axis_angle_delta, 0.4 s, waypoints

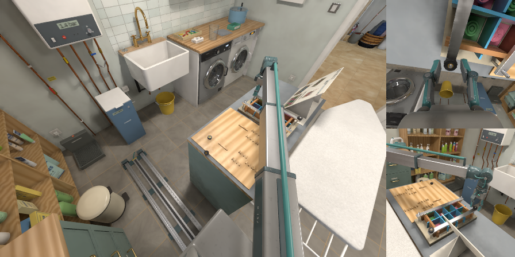R 946 534 946, 0 0 -100, -98 -22 0, 42. Base. Camera 6 225 1613, 42 45 -79, 73 -68 0

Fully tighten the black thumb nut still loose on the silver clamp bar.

position: 0.0 0.0 -0.2; rotation: 0.29 -0.26 -0.92 0.2
base: 0.0 0.0 0.0
